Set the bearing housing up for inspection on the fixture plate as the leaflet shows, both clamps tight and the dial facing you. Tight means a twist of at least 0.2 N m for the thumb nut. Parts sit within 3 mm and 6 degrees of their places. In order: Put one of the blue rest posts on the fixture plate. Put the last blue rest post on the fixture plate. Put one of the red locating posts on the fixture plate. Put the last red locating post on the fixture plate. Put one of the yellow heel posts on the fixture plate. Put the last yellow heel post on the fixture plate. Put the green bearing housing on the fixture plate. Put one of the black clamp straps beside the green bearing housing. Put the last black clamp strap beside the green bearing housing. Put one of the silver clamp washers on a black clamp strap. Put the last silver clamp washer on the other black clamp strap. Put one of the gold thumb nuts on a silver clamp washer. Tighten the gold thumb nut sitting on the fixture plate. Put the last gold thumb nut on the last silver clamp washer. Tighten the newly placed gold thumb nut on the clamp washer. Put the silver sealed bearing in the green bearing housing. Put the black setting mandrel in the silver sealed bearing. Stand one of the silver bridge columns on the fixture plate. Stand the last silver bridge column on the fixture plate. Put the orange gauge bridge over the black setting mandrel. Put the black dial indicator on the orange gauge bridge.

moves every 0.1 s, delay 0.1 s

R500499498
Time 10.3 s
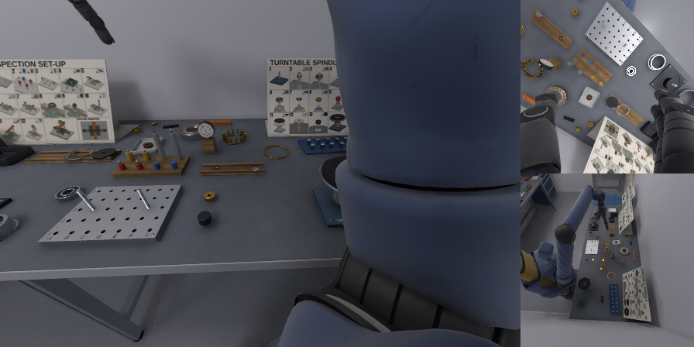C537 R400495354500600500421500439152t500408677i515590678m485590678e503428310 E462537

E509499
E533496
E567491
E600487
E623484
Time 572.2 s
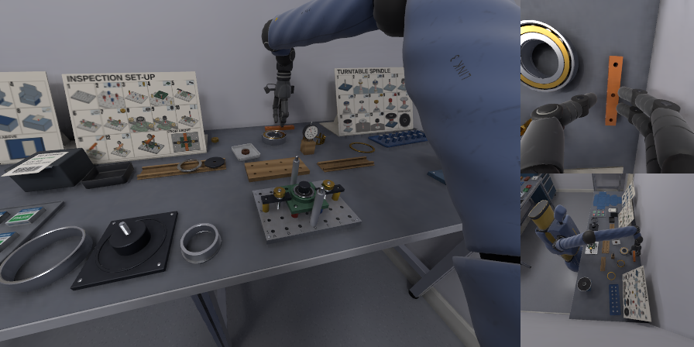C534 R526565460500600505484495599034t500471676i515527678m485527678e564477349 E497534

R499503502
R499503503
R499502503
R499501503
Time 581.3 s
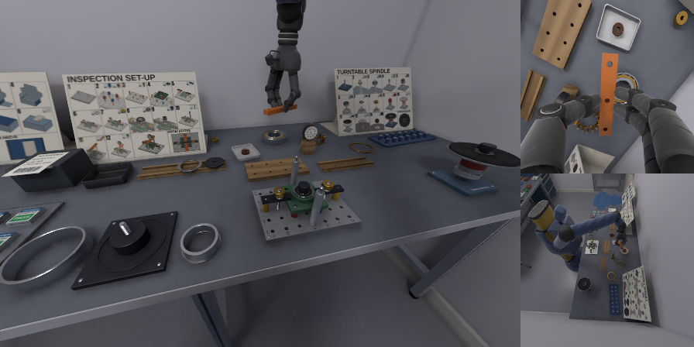C534 R520537416497600505439494579020t500478675i515520677m485521677e588449318 E497534

R497497471500484500500
R497498471500484500500e512494486
R497497470499484500500
R496497470499483500500
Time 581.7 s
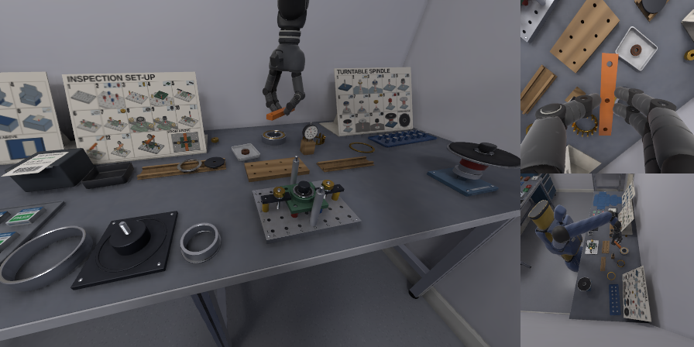C534 R519537402496600504420494560020t500478675i515520677m485521677e594446311 E497534

R497497471500483500500
R498498471500484500500
R498498471499484500500
R497497470499484500500e514500492
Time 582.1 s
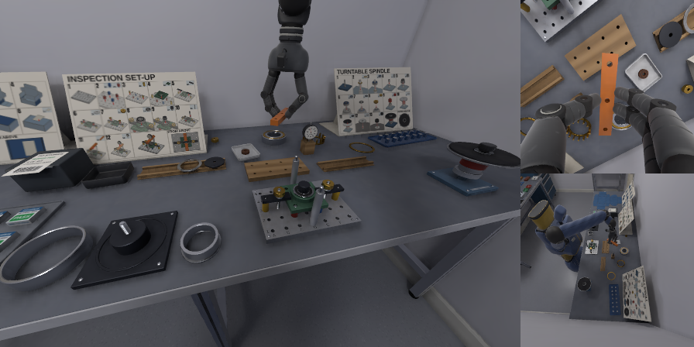C534 R518537390496600503408495539020t500478675i515520677m485521677e599444305 E497534

R497498469500484500500e518505497
R499499468500484500500
R501499468499484500500
R502499466499484500500
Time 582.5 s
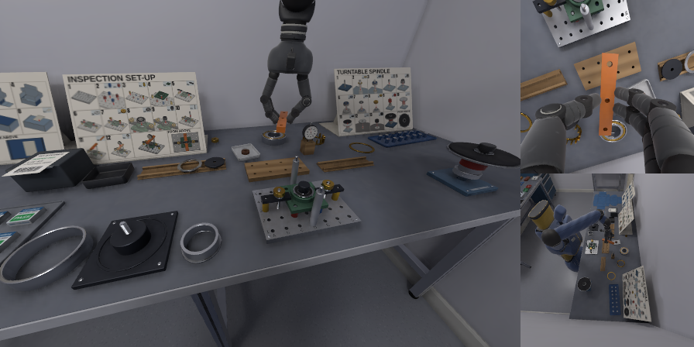C534 R517537378495600503401495516020t500478675i515520677m485521677e607444301 E497534

R503499466499484500500
R504500466500485500500e515498484
R504499465500486500500
R504498464499488500500
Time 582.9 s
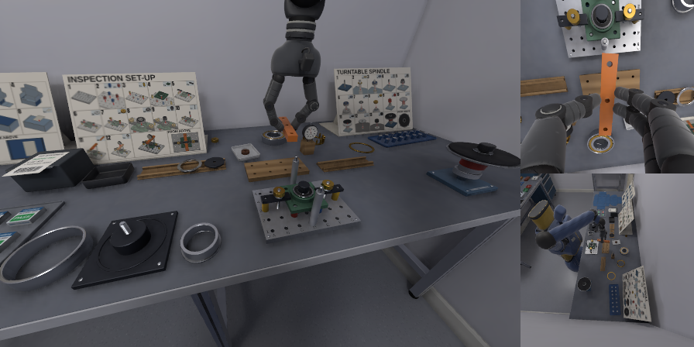C534 R519537364495600501400495493020t500478675i515520677m485521677e613444294 E497534

R506499465499492500500
R506499466499496500500e523512497
R505498465
R505499465
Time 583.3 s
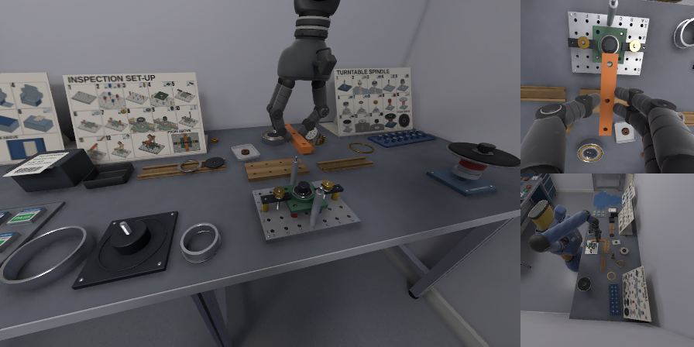C534 R521537349494600501402495480020t500478675i515520677m485521677e622446289 E497534

R505498464
R505499466
R505501469
R504503473
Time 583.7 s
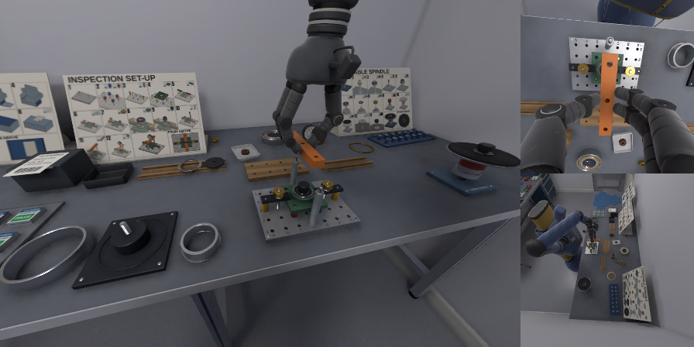C534 R523537336494600501402495480020t500478675i515520677m485521677e630449285 E497534

R503507482e510505495
R501510491
R499510496
R499507498
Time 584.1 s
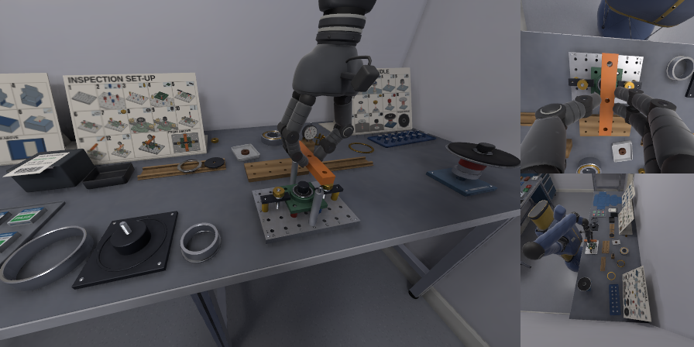C534 R525541327495600500402495480019t500478675i515520677m485521677e633451283 E497534

hold
hold
R499499499
hold
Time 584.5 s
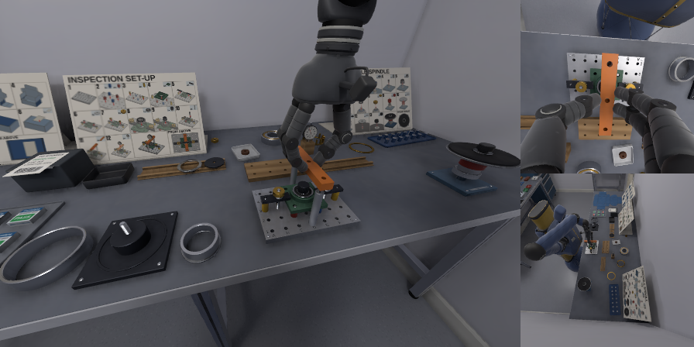C534 R525543327494600500402495480019t500478675i515520677m485521677e634451284 E497534

hold
hold
hold
R499499499
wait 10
R498499499
hold
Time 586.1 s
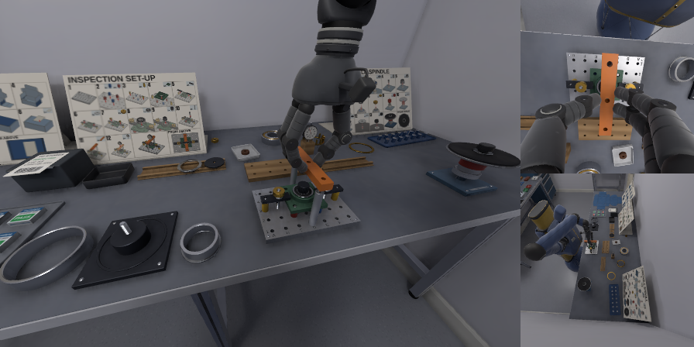C534 R525543327494600500402494480019t500478675i515520677m485521677e634452284 E497534

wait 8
R499499499
R499500499
R499501499
R499501499
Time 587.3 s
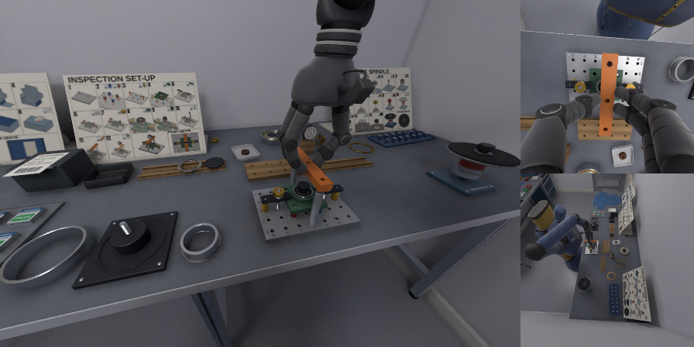C534 R524544327494600500402495480019t500478675i515520677m485521677e634452285 E497534

hold
R500500499
R500500499
R499501499
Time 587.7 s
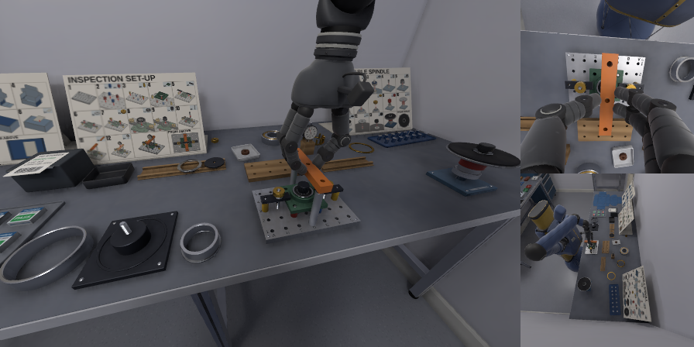C534 R525545327494600500402495480019t500478675i515520677m485521677e634452285 E497534

hold
R499500499
R499500499
R499500499
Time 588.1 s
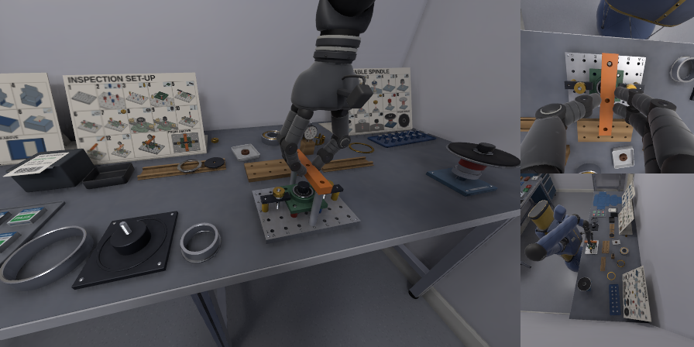C534 R524545327494600500402495480019t500478675i515520677m485521677e634452285 E497534

R499500499
R500500499
R500501499
hold
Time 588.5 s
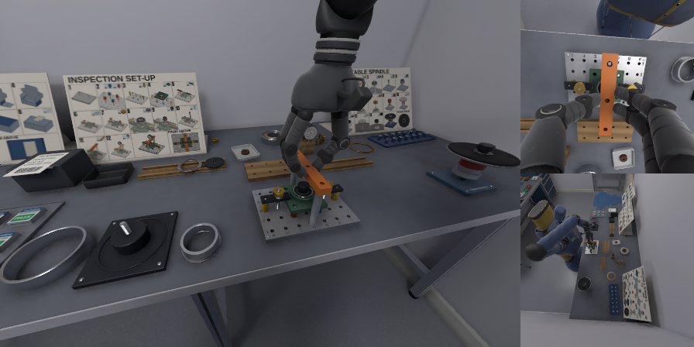C534 R525546327494600500402494480019t500479675i515520677m485521677e634453286 E497534

R499500499
R499500499
R499500499
R499500499
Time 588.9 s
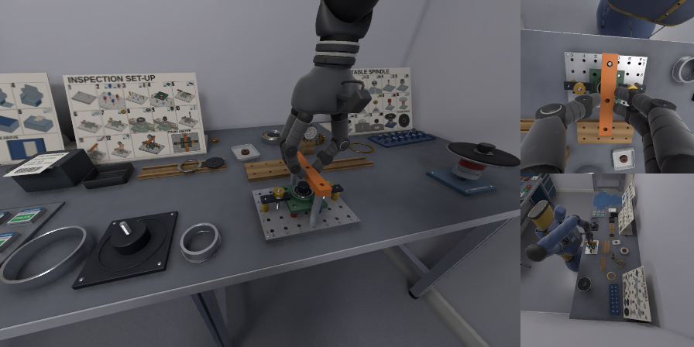C534 R525547327494600500402494480019t500479675i515520677m485521677e635453286 E497534

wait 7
R499500499t500507498
Rt500503499i500498499m500498499
Rt500499500i500501500m500501500
Rt500498500i500502500m500502500
Rt500498500i500502500m500502500
hold
Rt500498500i500502500m500502500
